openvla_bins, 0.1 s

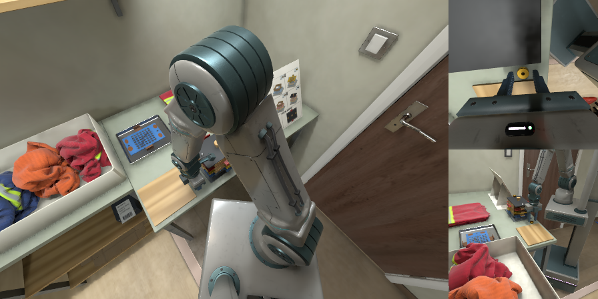R -120 143 705, 0 54 84, 60 67 -43, 40. Base. Head 6 57. Camera 702, 0 -54 -84

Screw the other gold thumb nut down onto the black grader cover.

128 130 131 128 128 128 93 128 128 128 128 128
